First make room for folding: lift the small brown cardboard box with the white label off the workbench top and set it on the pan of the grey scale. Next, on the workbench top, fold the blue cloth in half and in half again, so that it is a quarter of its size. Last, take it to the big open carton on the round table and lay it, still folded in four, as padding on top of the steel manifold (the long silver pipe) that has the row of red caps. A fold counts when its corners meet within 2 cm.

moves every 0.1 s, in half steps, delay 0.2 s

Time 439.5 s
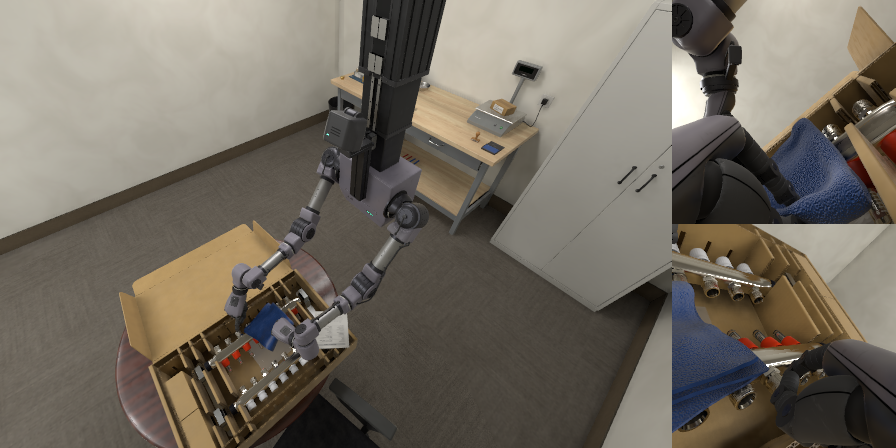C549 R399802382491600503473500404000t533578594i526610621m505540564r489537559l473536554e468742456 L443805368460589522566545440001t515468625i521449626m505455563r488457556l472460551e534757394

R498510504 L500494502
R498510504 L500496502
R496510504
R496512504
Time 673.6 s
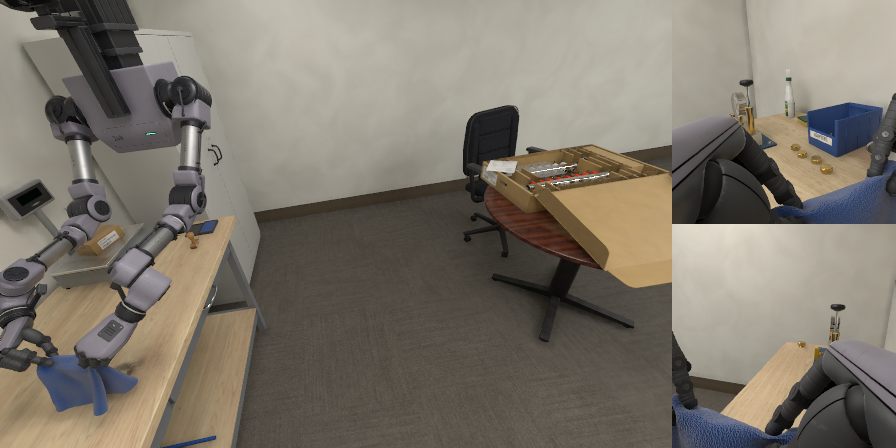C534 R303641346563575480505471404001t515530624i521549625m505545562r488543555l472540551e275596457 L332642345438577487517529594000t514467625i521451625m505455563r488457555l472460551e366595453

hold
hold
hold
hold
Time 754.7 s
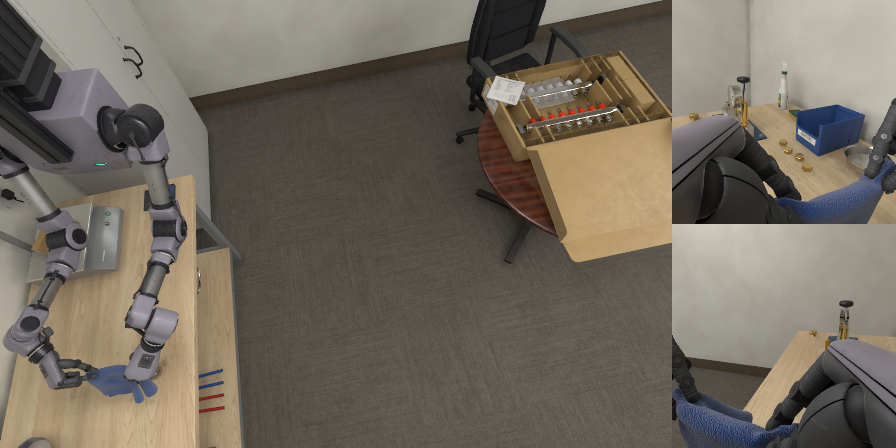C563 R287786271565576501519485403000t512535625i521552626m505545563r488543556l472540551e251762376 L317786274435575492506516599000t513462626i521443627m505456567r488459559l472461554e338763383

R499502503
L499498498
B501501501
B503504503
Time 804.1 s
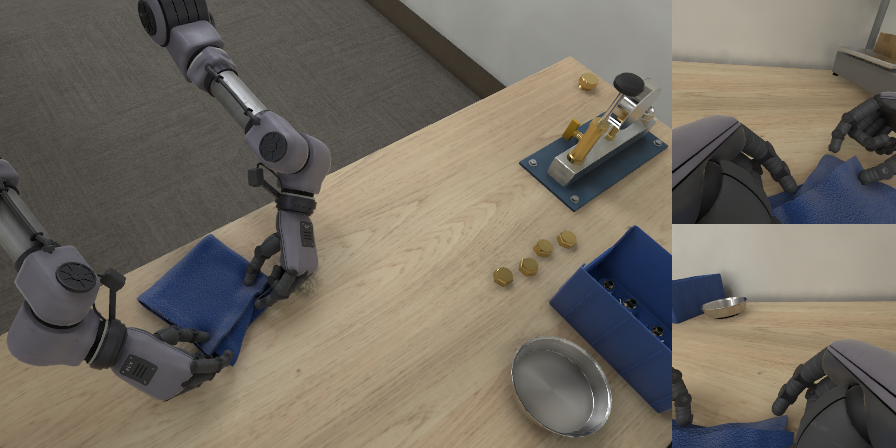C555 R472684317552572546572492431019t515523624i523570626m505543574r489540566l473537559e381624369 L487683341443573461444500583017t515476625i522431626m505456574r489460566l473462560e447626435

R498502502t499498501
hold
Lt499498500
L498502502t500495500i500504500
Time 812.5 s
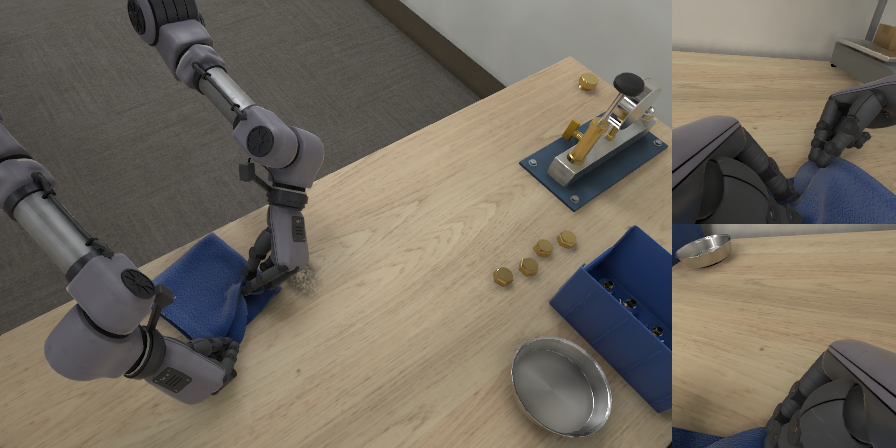C555 R478686318530572562568529433000t515541626i521551626m505543575r489541566l473537560e397613360 L483682343442573465444495582000t513460626i521446627m505455563r488457556l472460551e442626436

R500486498t500492499i501508500m500500501r500500501l500500501
R500478496496500494500t501485499i502518501m500500502
R501468492491500487500t501483500i502519501r500499502
R497462490489500485500t500488500i501512500
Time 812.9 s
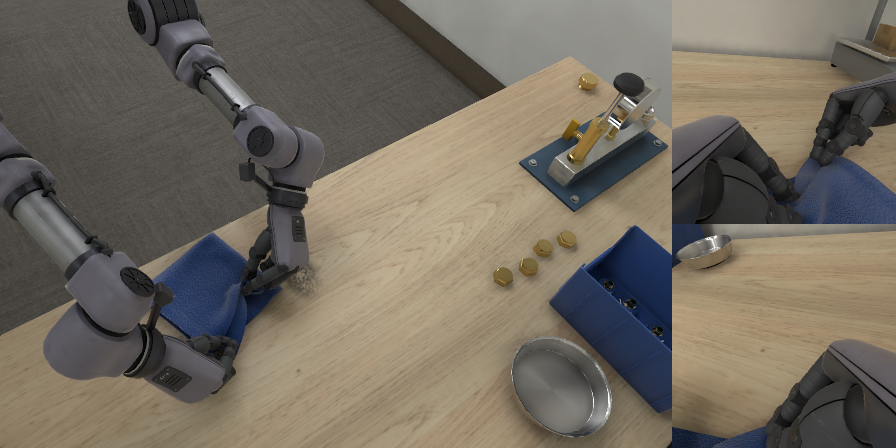C555 R477685318530572562568529433000t514541625i521551626m505544572r489541564l473537558e396614361 L483682343442573465444495582000t513460626i521446627m505455563r488457556l472460551e442626436

R495458486489500485500 L498500500
R495460486491498487500i500500499 L494500496500504500500
R495464488495498490500 L487500493500510500500
R495476490498500494500 L485500491500512500500
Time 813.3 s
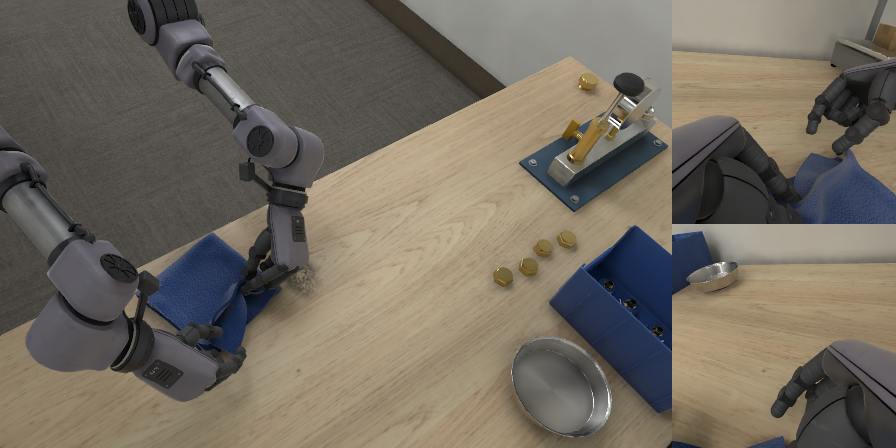C555 R477678316537573557570518431016t515525625i522569626m505544574r489540566l473537559e392618365 L483682343442573465444495582000t513460626i521446627m505455563r488457556l472460551e442626436

R498492496 L485500491500514500500
L485500493500514500500
L485500491500512500500
L485500491500512500500
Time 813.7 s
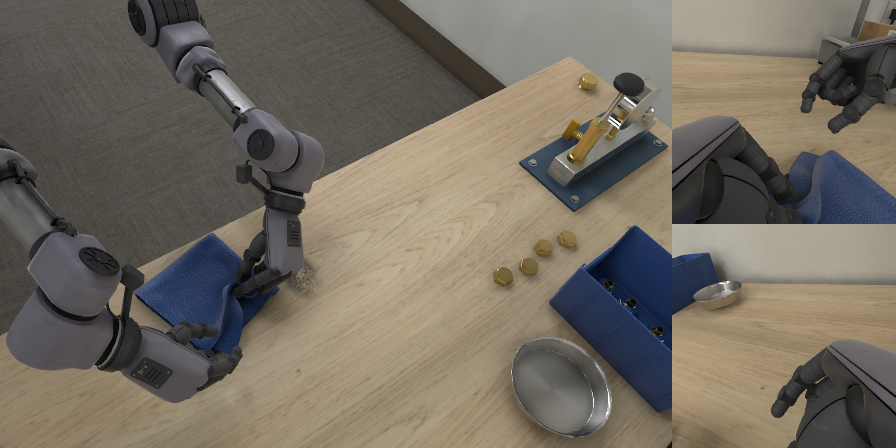C555 R477673314540573555571513431016t515525625i522568626m505544574r489540566l473537559e389619366 L480682342439573469450495586000t513460626i521447627m505455563r488457556l472460551e443626434

L485500493500512500500
L492500495
hold
hold
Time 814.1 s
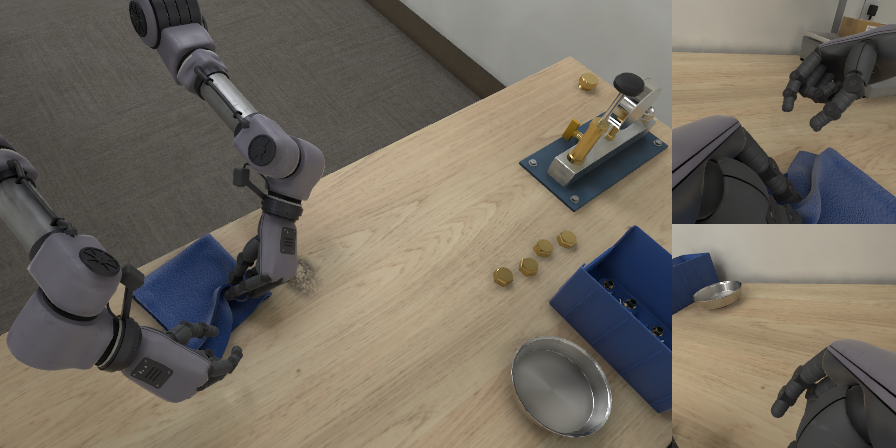C555 R477673314540573555572513431016t515525625i522568626m505544574r489540566l473537559e390619366 L477682341437573475458495591000t513460626i521447626m505455563r488457556l472460551e445624431

hold
R491500511t500498500i500502500 L500496500
R482502521t500494500i501506500 L500494500
R476506530t500491500i501509500 L498492502
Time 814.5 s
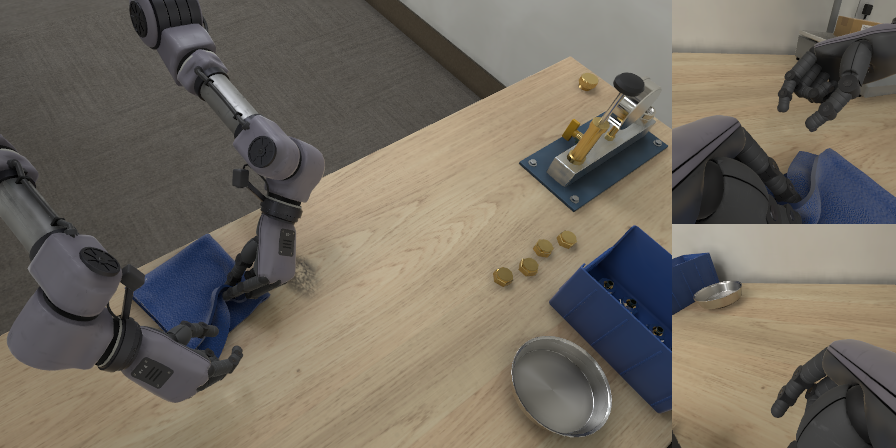C555 R477673314540573555572513431016t515524625i522568626m505544574r489540566l473537559e390619366 L477682340437573475459495591000t513460626i521447626m505455563r488457556l472460551e445624431

R478506528t500491500i501509500 L498492502
R480508526502498502500 L500490500
R482514523 L500490498
R487524517 L500492498500502500500
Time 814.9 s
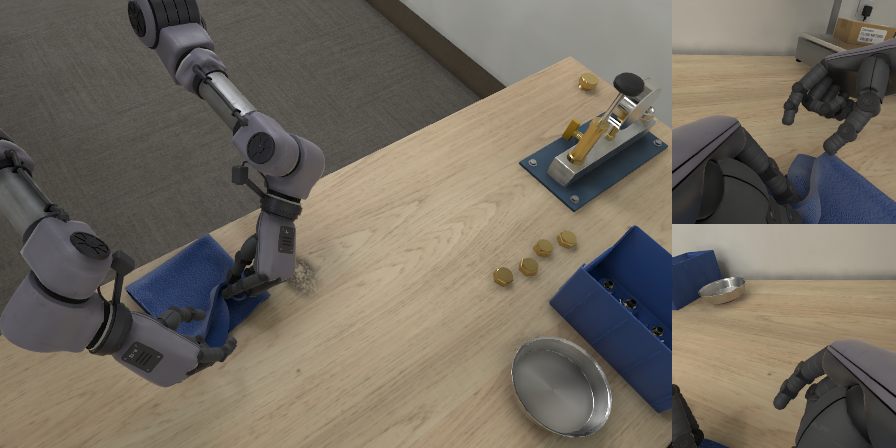C555 R472674320540573555571513431030t515516625i523578626m505544574r489540566l473537559e386623372 L477680340437573475459495591000t513460626i521447626m505455563r488457556l472460551e444624431

R491530513500500500500t500499500 L500492500
R496520504
hold
hold
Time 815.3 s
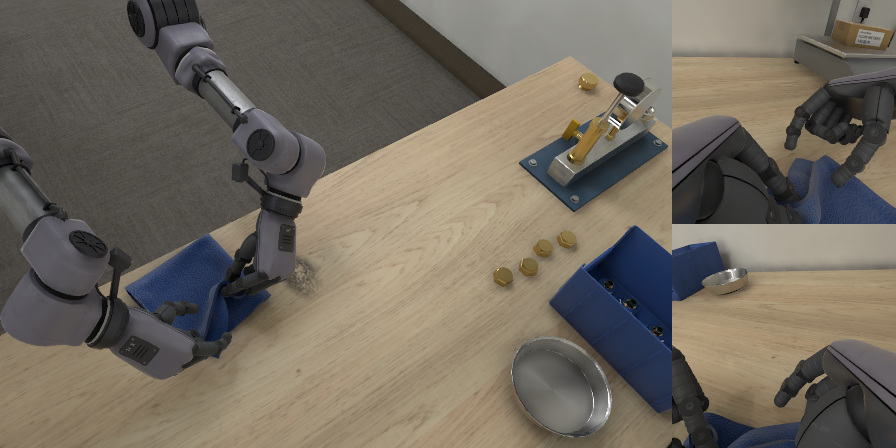C555 R470679323539573556572514432033t515514625i523579626m505544574r489540566l473537559e384624375 L477678340436573476459495591000t513460626i521447626m505455563r488457556l472460551e444624431

hold
R506504504500494500500
R515508509500488500500
R519508511500484500500
R517510511500484500500
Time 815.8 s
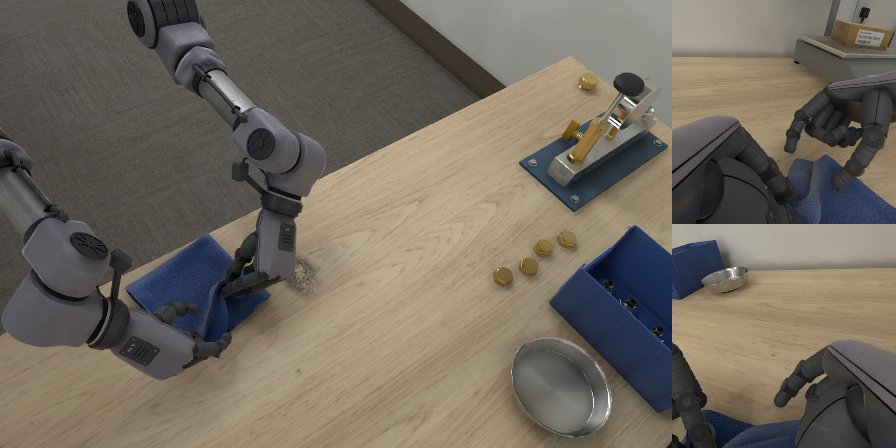C555 R470679323538573557573514433033t515513625i523579626m505544574r489540566l473537559e384624374 L477679341436573476459495591000t513460626i521447626m505455563r488457556l472460551e444624431

R510516505
R502520502500496500500
R498520500
R498516500
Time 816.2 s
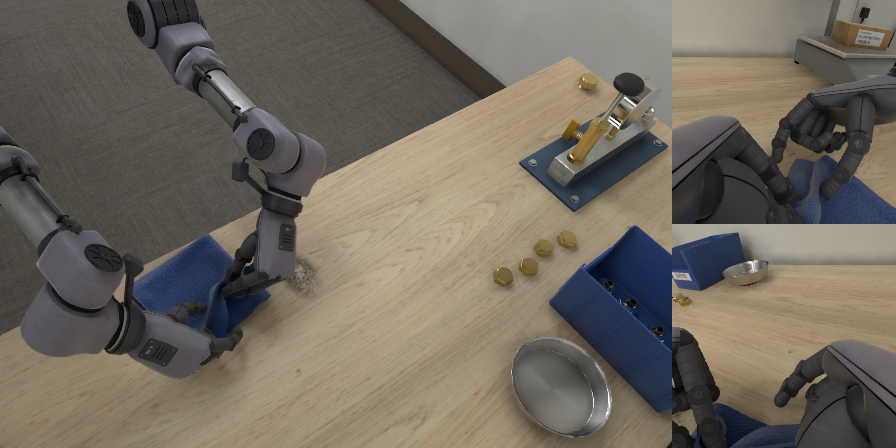C555 R473682325533573560579514440033t515513625i523579626m505544574r489540566l473537559e388621370 L477678340436573476459495591000t513460626i521447626m505455563r488457556l472460551e444624431

hold
R500504500
hold
hold
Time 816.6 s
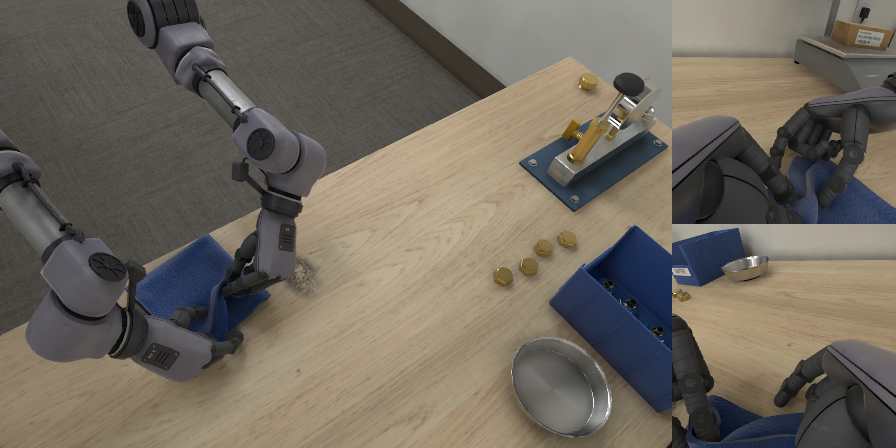C555 R473685325532573560579514441033t515513625i523579626m505544574r489540566l473537559e388621369 L477678340436573476459495591000t513460626i521447626m505455563r488457556l472460551e444624431

R500500500500500502500t500502500i500498500
R498500502502500504500t500505500i500495500
R498500504502500504500
R496502504502500504500t500505500i500495500
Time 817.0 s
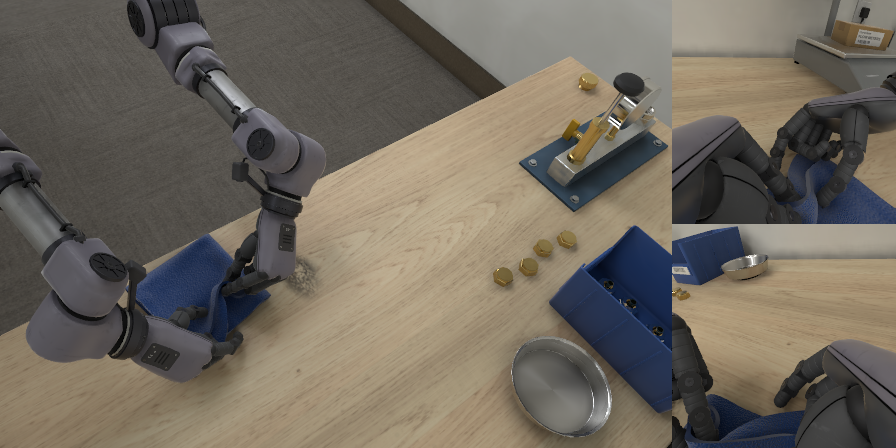C555 R473685325532573560579515441032t515514625i523579626m505544574r489540566l473537559e388621369 L477678340436573476459495591000t513460626i521447626m505455563r488457556l472460551e444624431

R496502504502500504500t500504500i500495500
R494500504t500504500i500495500
R496500504502500504500t499504500i499495500
R494502506t499505500i499495500 L500500500
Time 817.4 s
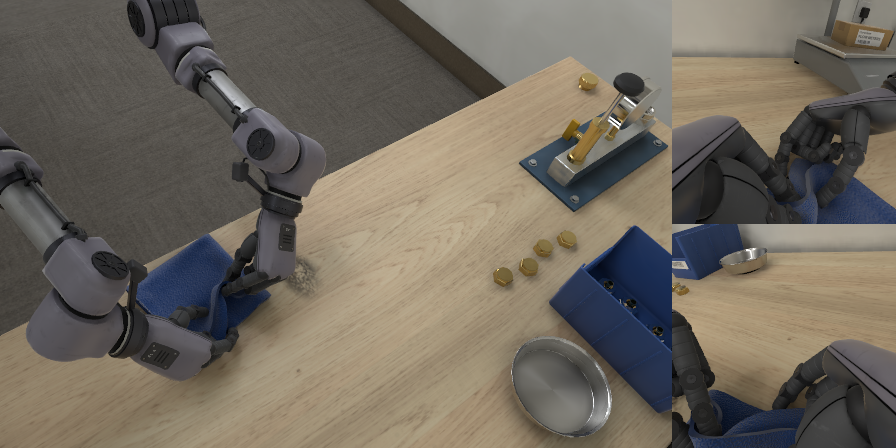C555 R472685326530573562579518441024t516519625i523572626m505544574r489540566l473537559e388621369 L477678340436573476459495591000t513460626i521447626m505455563r488457556l472460551e444624431

R496500504502500504500t499505500i499495500
R494500504t500505500i500495500
R494498504t500505500i500495500
R494500504t500506500i500494500
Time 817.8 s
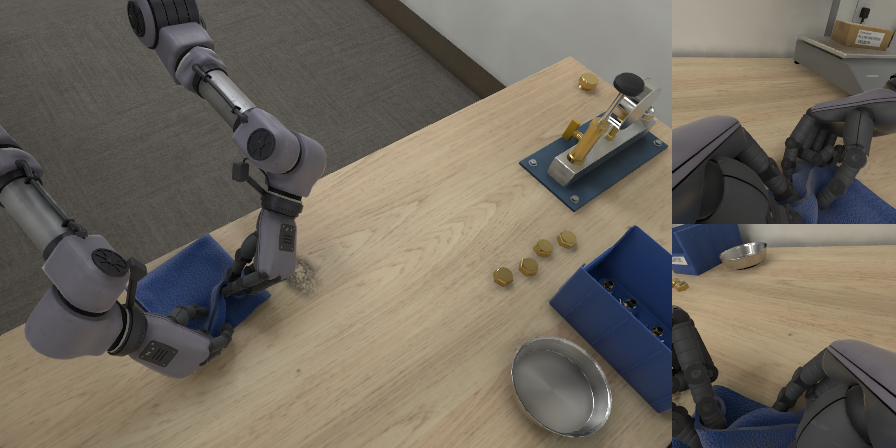C555 R471685327528573563578521441015t515524625i522566626m505544574r489540566l473537559e388621370 L477678340436573476459495591000t513460626i521447626m505455563r488457556l472460551e444624431

R494500506498500498500t500506500i500494500
R494498504498500496500t499505500i499494500
R494498506498500496500t499506500i499494500
R494498504498500496500t500506500i500494500
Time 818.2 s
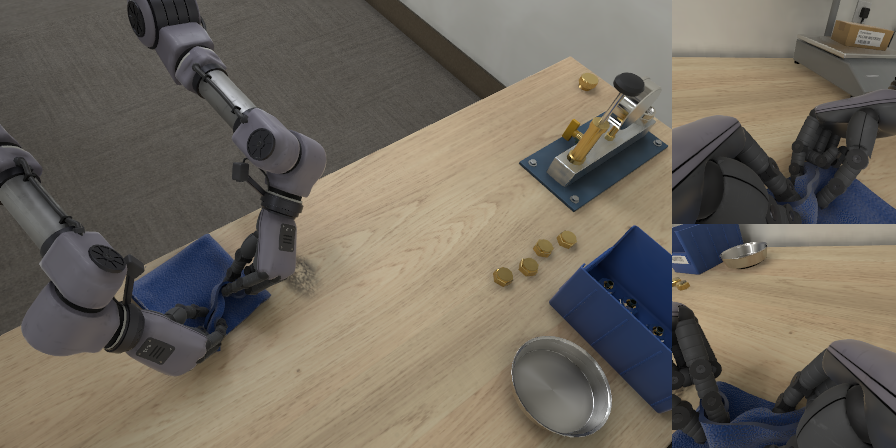C555 R470685328528573562578520441006t516530625i521559626m505544574r489540566l473537559e387622371 L477678340436573476459495591000t513460626i521447626m505455563r488457556l472460551e444624431

R494498504498500496500t500506499i500493499
R492498505498500496500t500507499i499493498
R494500504t500507499i500493498
R496502504500500498500t500504499i500497499
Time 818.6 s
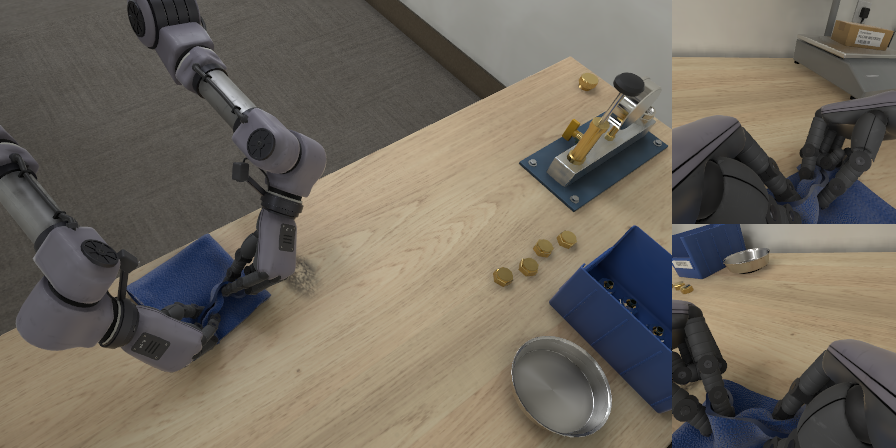C555 R469684329530573561579517441000t515535625i521554626m505544574r489540566l473537559e385623373 L477678340436573476459495591000t513460626i521447626m505455563r488457556l472460551e444624431

R498500502t500507498i499492498
Rt501512496i499487495m500500497r500500497l500500498
Rt501515495i499484494
Rm500500497r500500497l500500497
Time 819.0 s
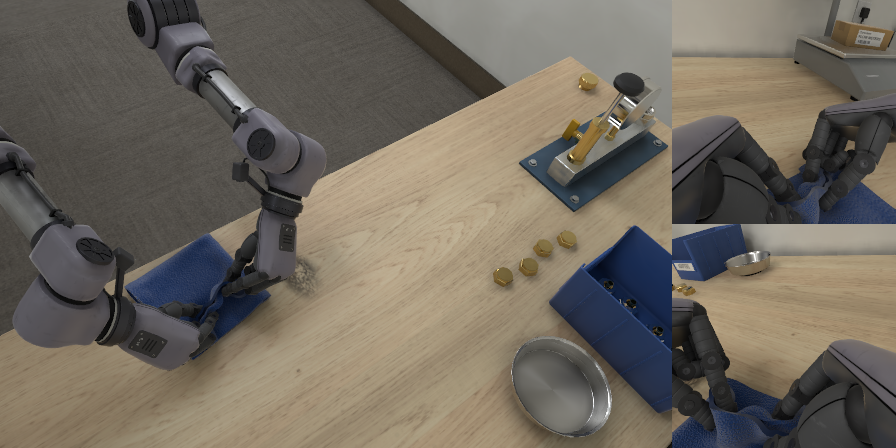C555 R468684329531573561579516441000t515536625i521554627m505544574r489540566l473537559e384624374 L477678340436573476459495591000t513460626i521447626m505455563r488457556l472460551e444624431

Rm500500497r500500497
Rm500500497r500500497l500500498
R500496500500498500500m500500497r500500497l500500498 L502496500
R506472500496494494500m500500497r500500497l500500498 L516478501498496498500
R514446499489492487500m500500497l500501498 L530458500498494496500
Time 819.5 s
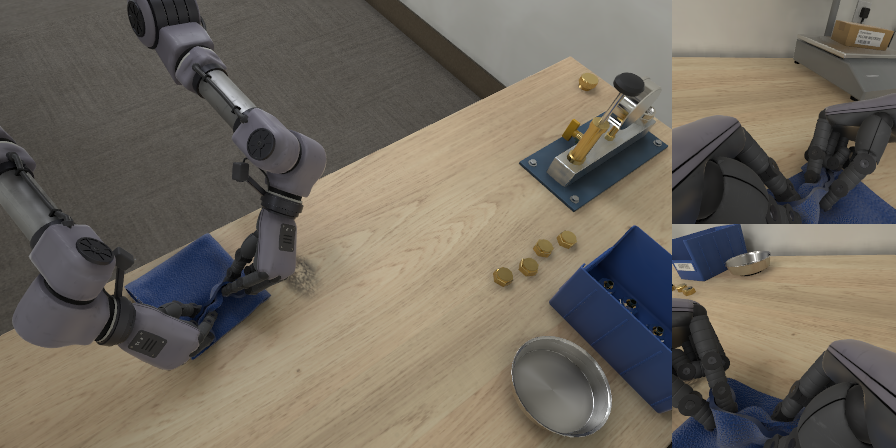C555 R468684329531573561579516441000t515536625i521553626m505544569r489540561l473537556e384624375 L477678340436573476459495591000t513460626i521447626m505455563r488457556l472460551e444624431

R518434499489492485500m500500497r500501498l500501498 L534444497496494494500
R518432495489492487500m500500497r500501498l500501498 L530438494495496492500
R515432489491492489500m500501498l500501498 L523438490493498492500
R515432487491494491500m500501498r500501499 L519438487494500494500
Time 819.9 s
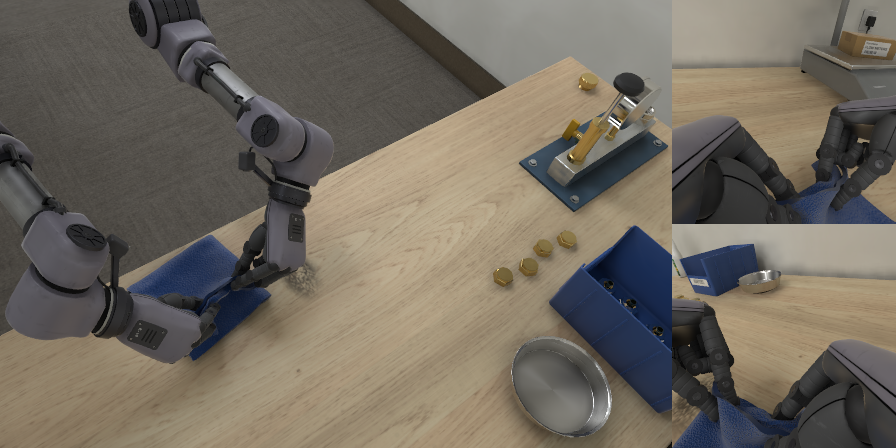C555 R470675329533574558582507444000t515536625i521553626m505544565r489540558l473538553e384624376 L481671340439574473456497590000t513460626i521447626m505455563r488457556l472460551e444625432

R515432485493496492500r500502499l500501499 L517436485494502494500
R515432483493498492500l500501499 L517434483494502494500
R515434481494498494500 L517438483494502494500
R517434481494498494500 L519436481494500494500
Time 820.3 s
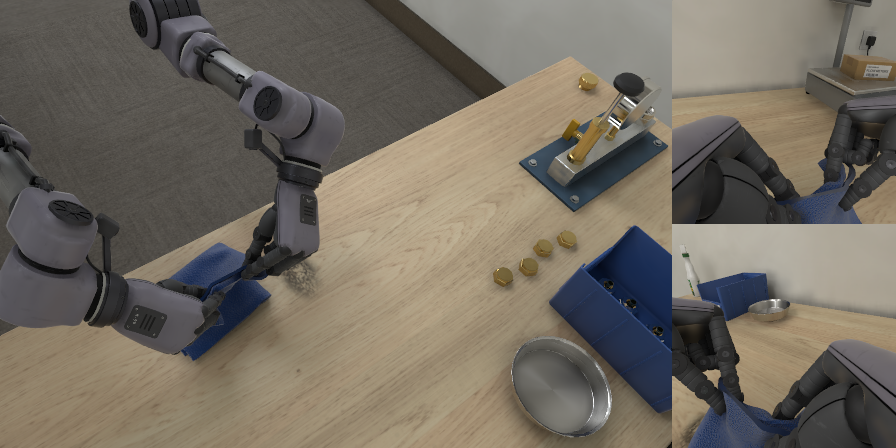C555 R473661327536576554585498447000t515536625i521553626m505545563r488542556l472539551e385624376 L486658338443576469456503590000t513460626i521447626m505455563r488457556l472460551e445624430

R519434481494498494500 L519438481494500494500
R519434481494500494500 L519438481
R520434478496500494500 L519438481496502496500
R520436476496500494500 L520440478496500494500
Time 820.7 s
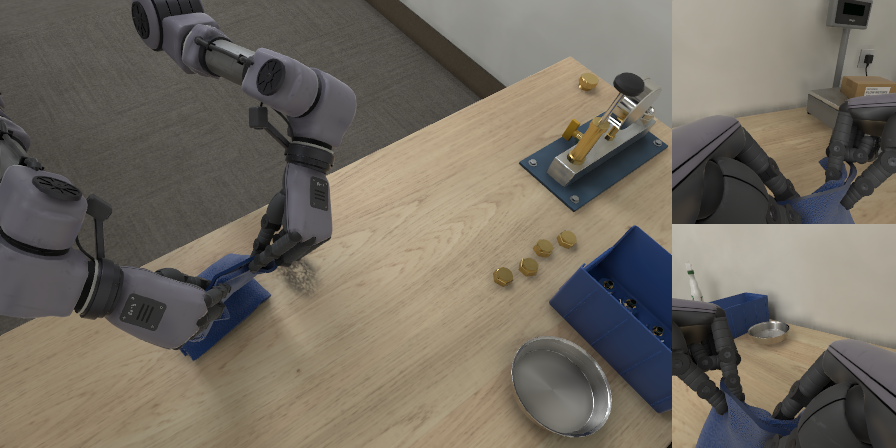C555 R477648323538577551585492448000t515536625i521553626m505545562r488543556l472540551e389622374 L489645334446577466456509590000t513460626i521447626m505455563r488457556l472460551e447622427

R520438474496500494500 L520440476494500494500
R520438476496500494500 L520442476494500496500
R522438476496500494500 L522442478496500496500
R524438474496500494500 L524442476496500496500
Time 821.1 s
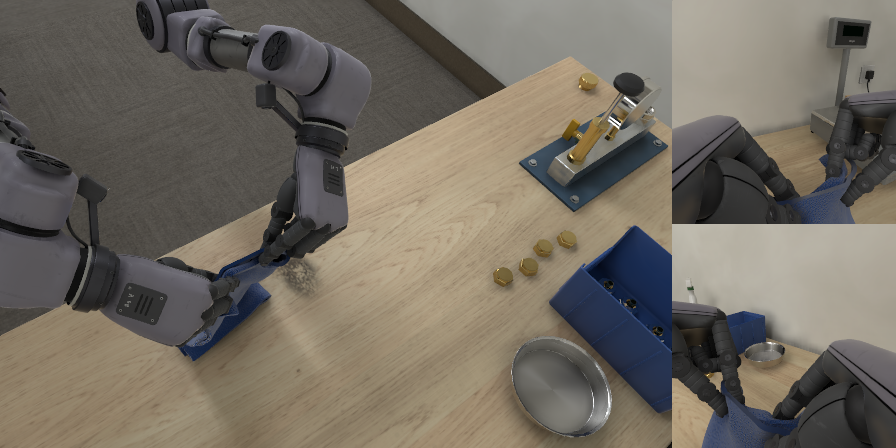C555 R481634318542577548584487448000t515537625i521553626m505545562r488543556l472540551e393619370 L493633329448577463457514589000t513460626i521447626m505455563r488457556l472460551e451619422

R524440472496500494500 L524442474494500496500
R526440472494500494500 L526442472494498496500
R526440470494502494500 L526444472496498496500
R526440470496502494500 L526446472496498494500
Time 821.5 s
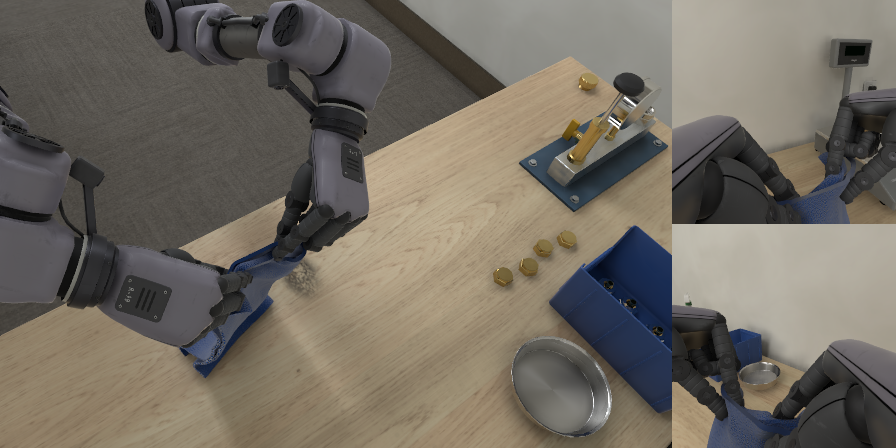C555 R486622313544577546584482449000t515537625i521553626m505545562r488543556l472540551e398614364 L498621324450577461458518589000t513460626i521447626m505455563r488457556l472460551e456614417

R526442470496502496500 L526444472494500494500
R526446472496500496500 L524448474494500496500
R517464483498500496500 L515466485
L506488494
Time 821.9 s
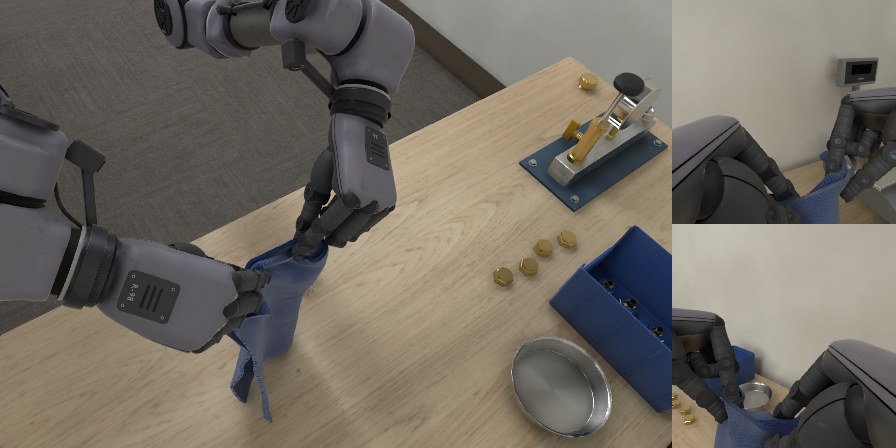C555 R491610306547577542583477449000t515537625i521553626m505545562r488543556l472540551e402608358 L504609318453577457457523588000t513460625i521447626m505455563r488457556l472460551e462608411

L500500500500498500500
hold
L500500500
hold
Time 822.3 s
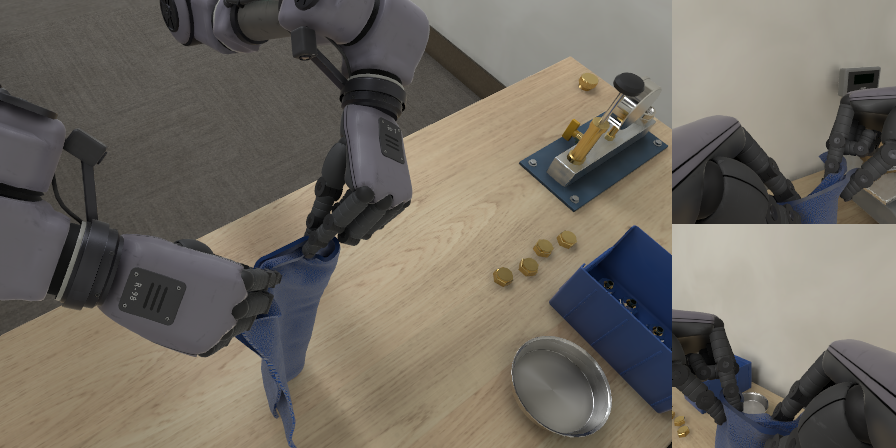C555 R493605304548577542582476449000t515537625i521553626m505545562r488543556l472540551e404605355 L506605316454577456457524587000t513460625i521447626m505455563r488457556l472460551e464605410

hold
hold
hold
hold
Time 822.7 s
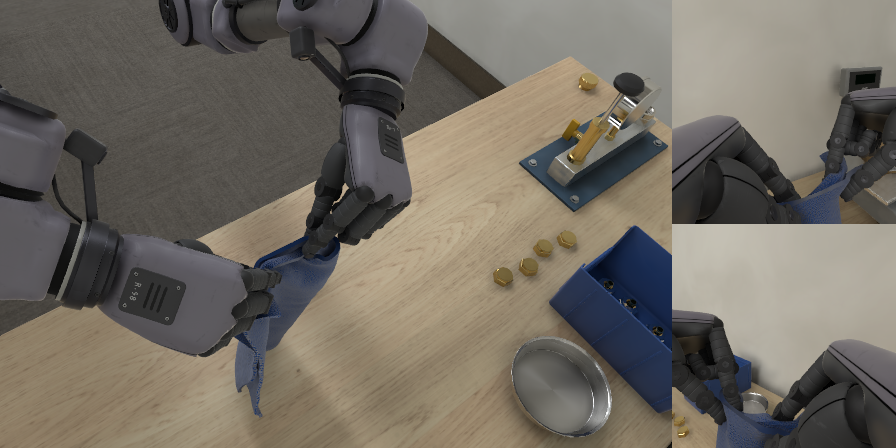C555 R493605304549577541582476449000t515537625i521553626m505545562r488543556l472540551e404605356 L506605316454577456457524587000t513460625i521447626m505455563r488457556l472460551e463606410

hold
hold
hold
hold
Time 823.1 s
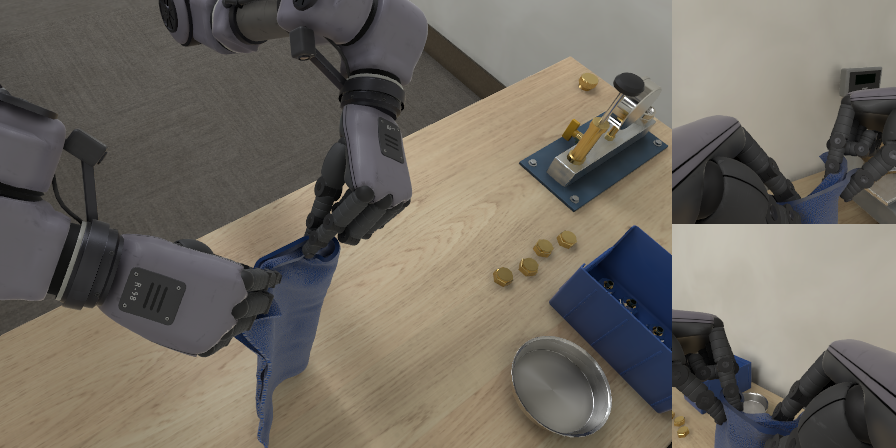C555 R493605304549577541582476449000t515537625i521553626m505545562r488543556l472540551e404605356 L506605316454577456457524587000t513460625i521447626m505455563r488457556l472460551e463606410

B500501499
B500508495
B500521487
B500536479
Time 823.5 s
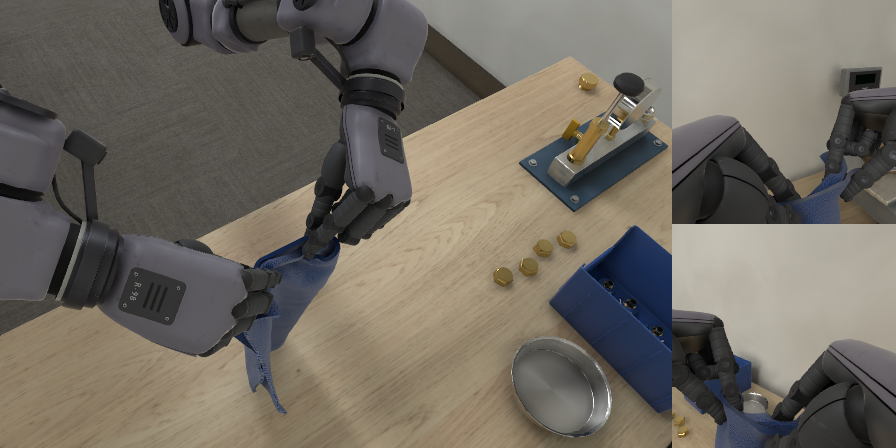C555 R493605304549577541582476449000t515537625i521553626m505545562r488543556l472540551e404605356 L505605316454577456457524587000t513460625i521447626m505455563r488457556l472460551e463606410

B501548471
B501558465
B502563461
B502564461
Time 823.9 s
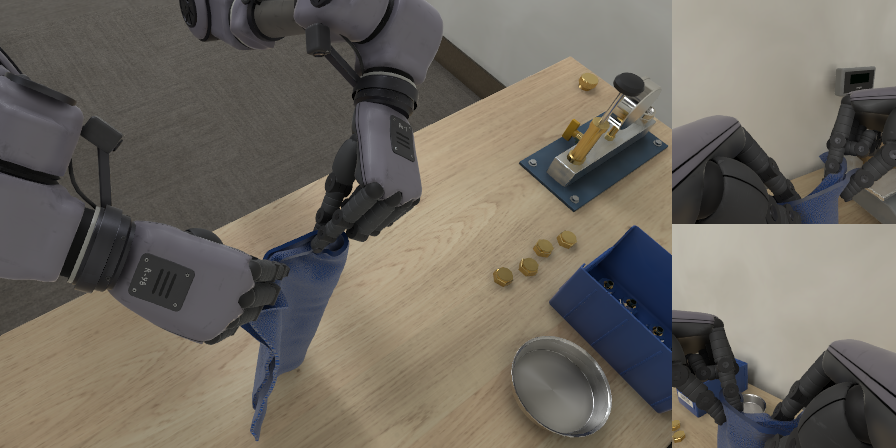C555 R496605307551577539579476444000t514537625i521553626m505545562r488543556l472540551e409605363 L508605318452577458462524589000t513460625i521447626m505455563r488457556l472460551e471606414

B502558464
B501551468
B500539476
B500526484
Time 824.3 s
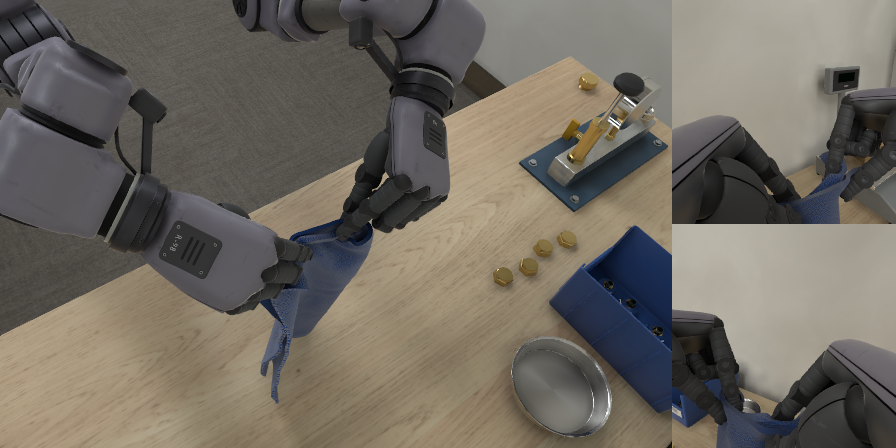C555 R501605312555577533573476436000t514537625i521553626m505545562r488543556l472540551e421605377 L515605321447577464472524593000t513460626i521447626m505455563r488457556l472460551e489606421

hold
hold
hold
hold
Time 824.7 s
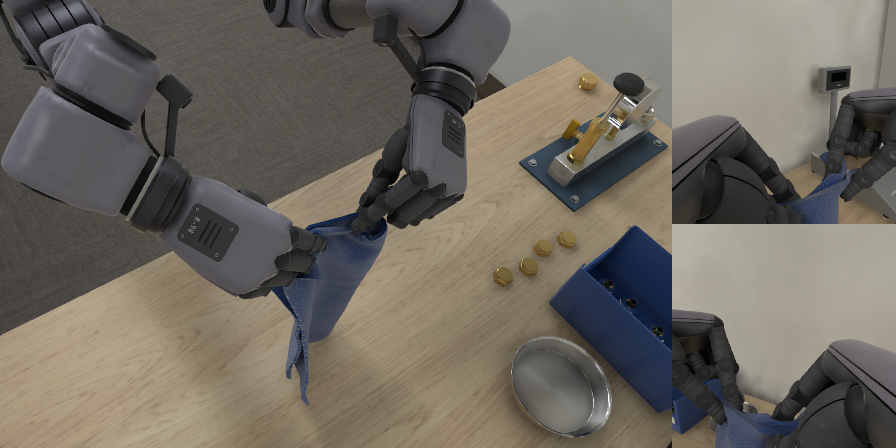C555 R504605314556577530570476432000t514537625i521553626m505545562r488543556l472540551e427605383 L518605323446577467476524594000t513460626i521447626m505455563r488457556l472460551e497606424

hold
hold
hold
R500494500 L500494500
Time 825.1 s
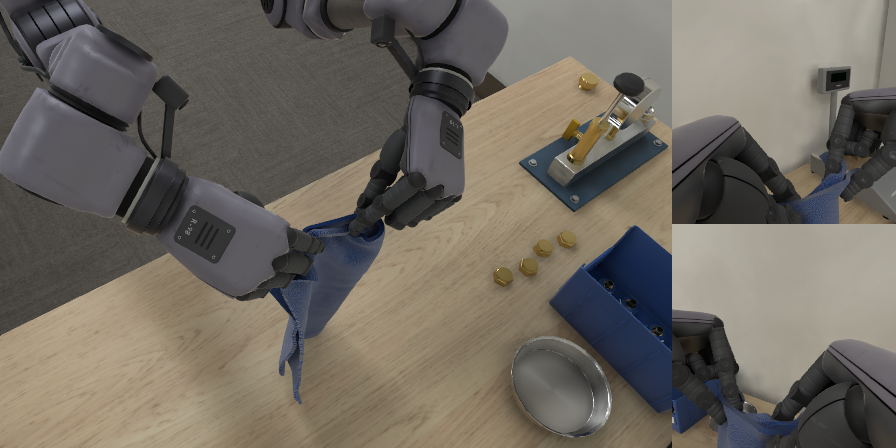C555 R503605314556577530570476433000t514537625i521553626m505545562r488543556l472540551e427605383 L518605323446577466476524594000t513460626i521447626m505455563r488457556l472460551e496606423

R500480500e500482500 L500480500e500482500
R500462500e500464500 L500462500e500464500
R500450498e500452500 L500450498e500452500
R500452500e500454500 L500452500e500454500
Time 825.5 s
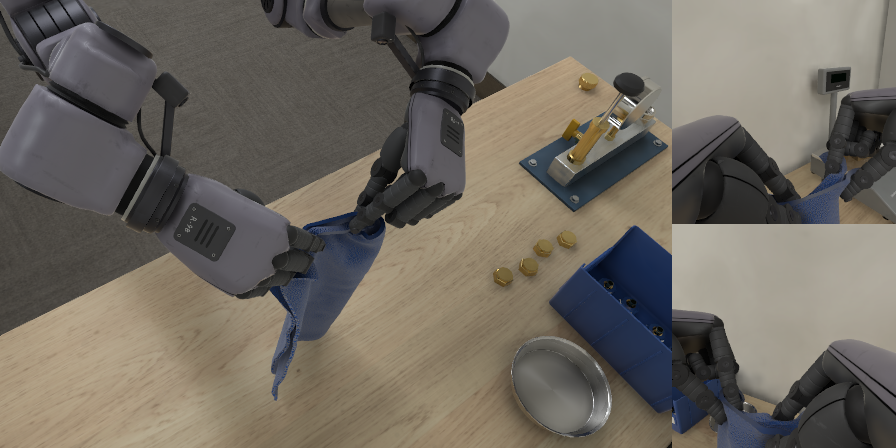C555 R503604314556577530570476433000t514537625i521553626m505545562r488543556l472540551e427604383 L518604323446577466476524594000t513460626i521447626m505455563r488457556l472460551e496604423

R500460500e500458500 L500460500e500458502
R500474500e498468502 L500476500e500470502
hold
hold
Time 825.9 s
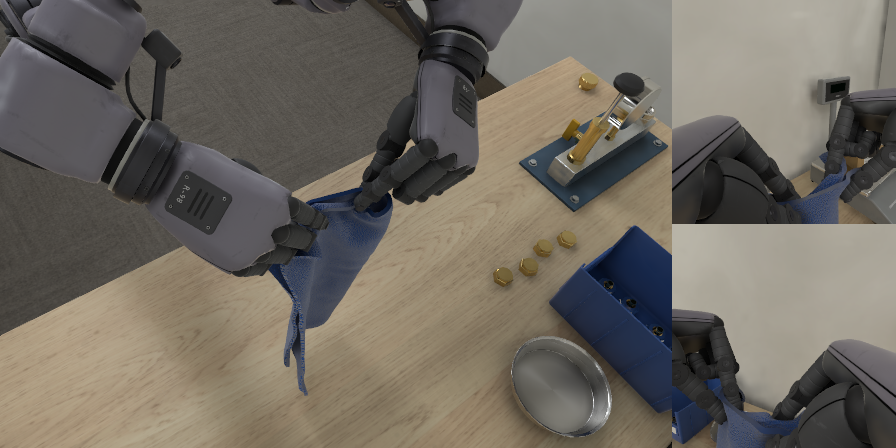C555 R503594314556577530570476433000t514537625i521553626m505545562r488543556l472540551e427594383 L518594323446577466476524594000t513460626i521447626m505455563r488457556l472460551e496595423

hold
hold
hold
R512512479498500498500 L512512479498500498500
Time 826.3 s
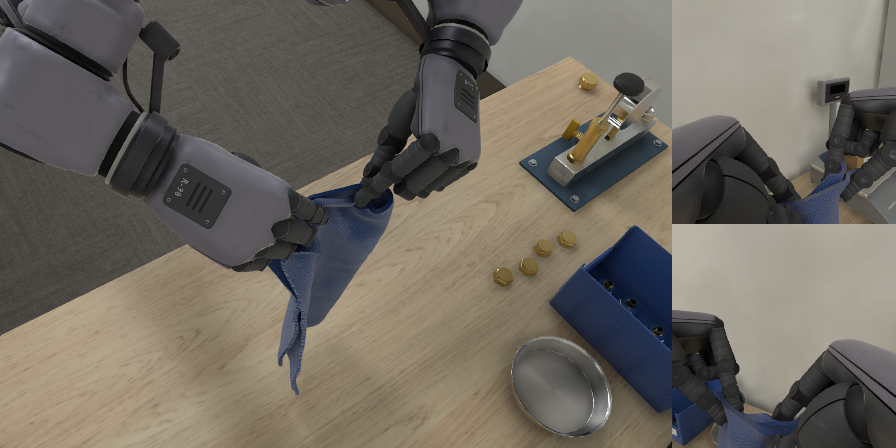C555 R503593314556577530570476433000t514537625i521553626m505545562r488543556l472540551e427593383 L517593323446577466476524594000t513460626i521447626m505455563r488457556l472460551e496593423

R525524458494500496500 L525524458494502496500
R532530445492500497500 L532530445494502494500
R530530448492500497500 L532530447494502494500
R528538450492500497500 L528536448492502495500
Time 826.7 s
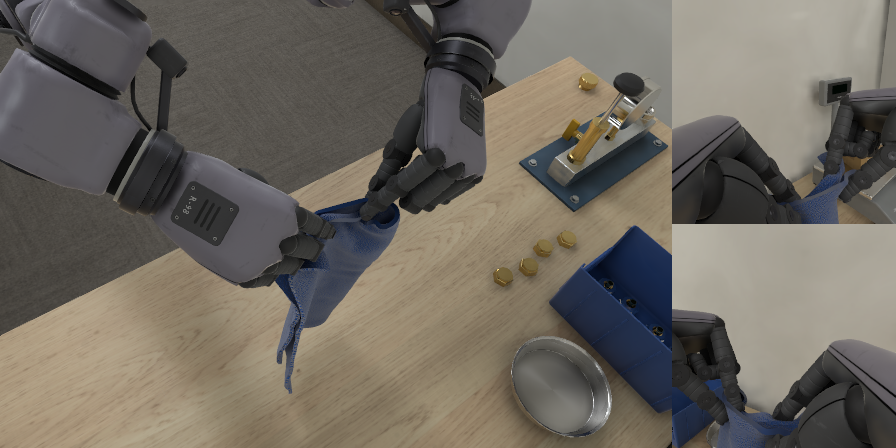C555 R506596310557577529570474433000t514537625i521553626m505545562r488543556l472540551e427590380 L520595318446577465477526594000t513460626i521447626m505455563r488457556l472460551e499591422

R525542456492500497500 L525542456492502495500
R511552481492500497500 L512552479494500494500
R494560506494500496500 L498560504496500496500
R482560529 L482560529
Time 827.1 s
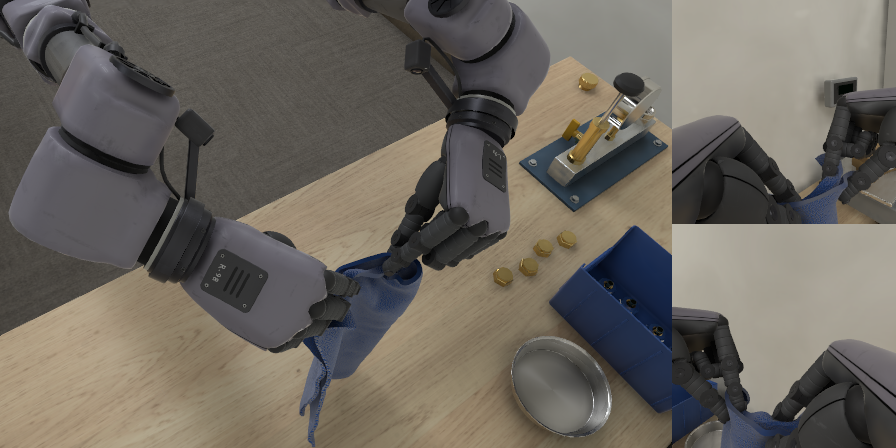C555 R512603300558577526569469435000t514537625i521553626m505545562r488543556l472540551e428583373 L525602308448577463480531593000t513460626i521447626m505455563r488457556l472460551e505583417

R477552538 L477554540
R477546544 L475546542
R473546546 L473546546
R474544548 L474546548
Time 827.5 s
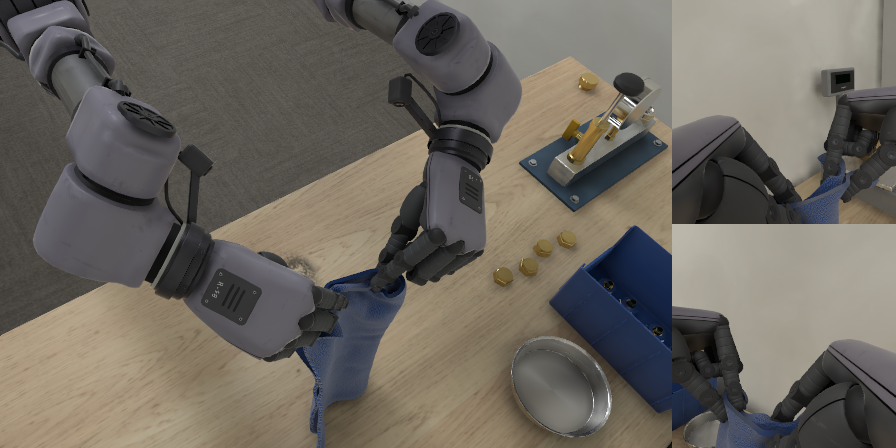C555 R509614304559577524569466436000t514537625i521553626m505545562r488543556l472540551e425590378 L523614312449577461480533592000t513460625i521447626m505455563r488457556l472460551e502590422

R473544546502500502500 L473544546
R473544546 L473544546502500502500
R473546546 L473546546
R473546546502500500500 L473546546502500502500
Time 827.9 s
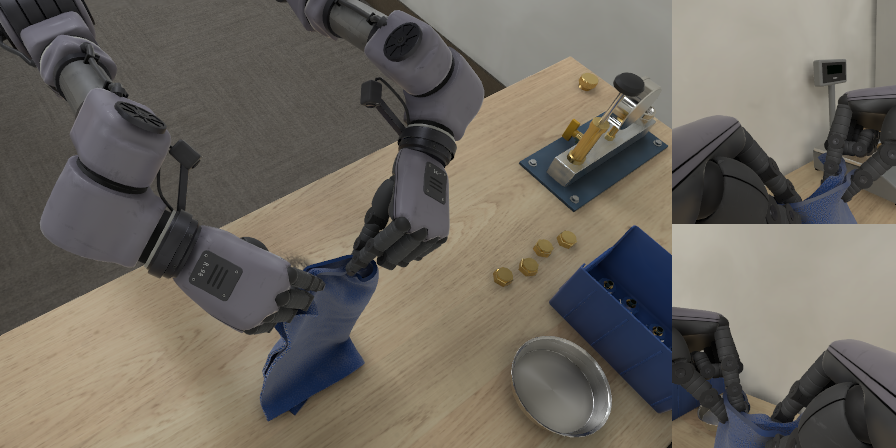C555 R504623313559577524569467436000t514537625i521553626m505545562r488543556l472540551e421600388 L518623321449577461480533592000t513460625i521447626m505455563r488457556l472460551e496600431

R475548546 L473548546
R475546544502498500500 L473546544
R473548544502498502500 L473548544502500502500
R473548542 L475548542
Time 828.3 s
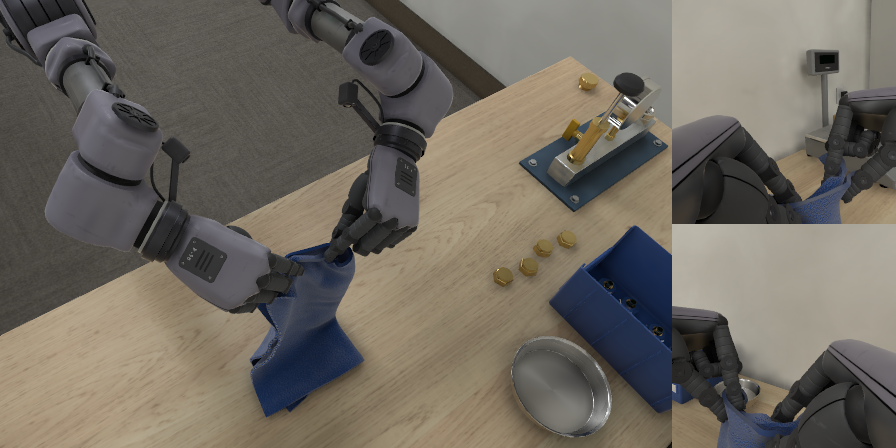C555 R499633323559577524569468435000t514537625i521553626m505545562r488543556l472540551e417607398 L513632331449577462480532592000t513460625i521447626m505455563r488457556l472460551e490607439

R475548542502500502500 L477548542
R475548544 L475550544502502500500
R475550544502500500500 L475550544
R477550542502500500500 L475550542502500502500
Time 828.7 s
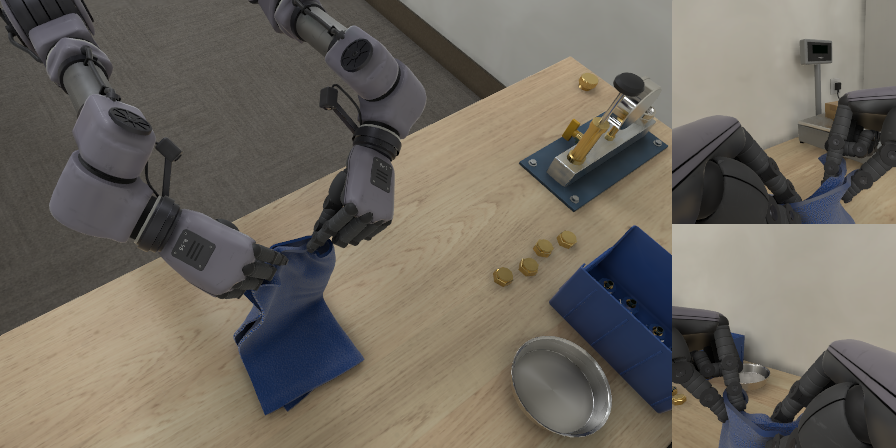C555 R493642332558577525570469435000t514537625i521553626m505545562r488543556l472540551e412611406 L507642340448577463479531593000t513460625i521447626m505455563r488457556l472460551e484612448

R477550542 L477550542
R477550540502500502500 L477552540
R477552540 L477550540502500500500
R477552540 L477552540
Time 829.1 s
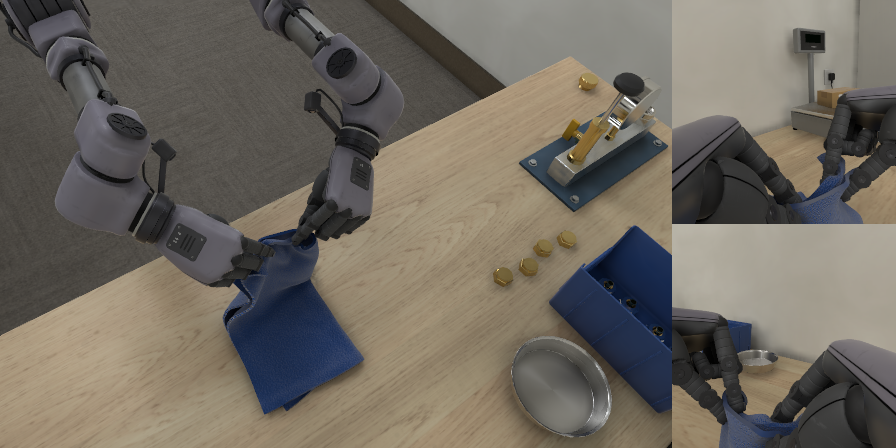C555 R489653340558577526570470435000t514537625i521553626m505545562r488543556l472540551e408615415 L502652349448577464479530593000t513460625i521447626m505455563r488457556l472460551e480615456

R475552540502500500500 L477552540502500502500
R477554540 L477556540
R477554540502500502500 L477554540502500502500
R477558542504500504500 L477556542504500502500
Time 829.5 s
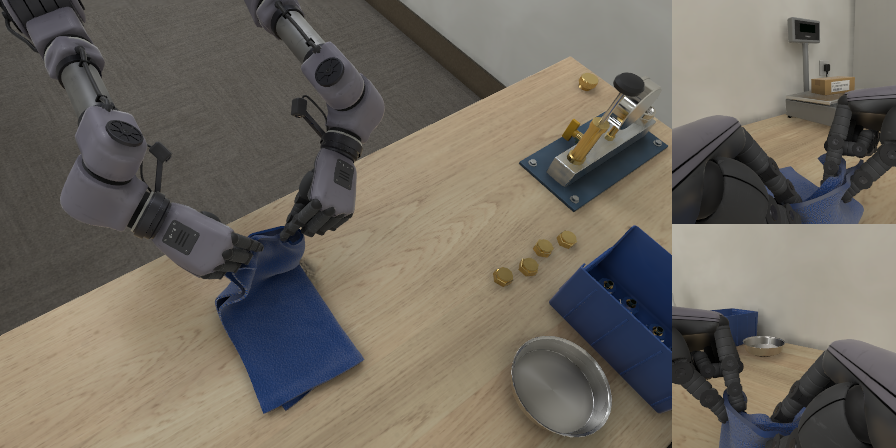C555 R484663349557577527570471434000t514537625i521553626m505545562r488543556l472540551e403617421 L498663357448577465479529594000t513460625i521447626m505455563r488457556l472460551e476617463

R473562544506500506500 L475562544506500504500
R477552540508500505500 L479554538508500505500
R482540531508500505500 L482540531508500505500
R489526519506500504500 L490526521508500503500
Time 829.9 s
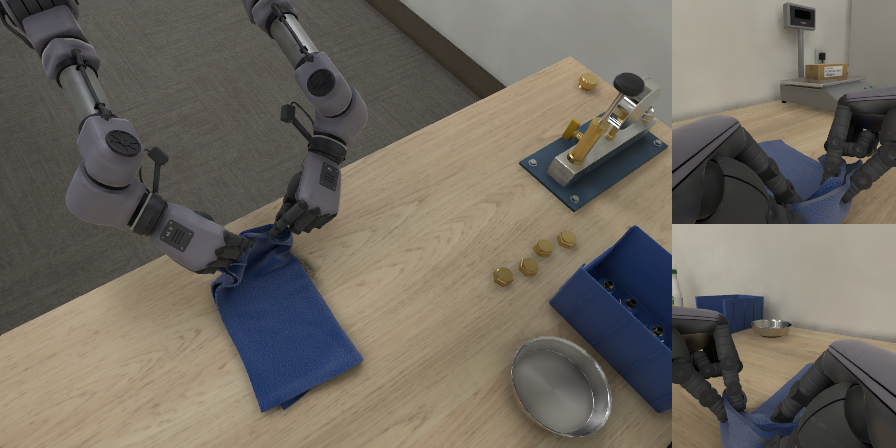C555 R479675357556578529570475433000t514537625i521553626m505545562r488543556l472540551e400618426 L493675366446577467479526594000t513460625i521447626m505455563r488457556l472460551e474618469

R493518513504500502500 L493518515
R495510508504498502500 L494508506502500502500
L498502502
R500500500500500500500
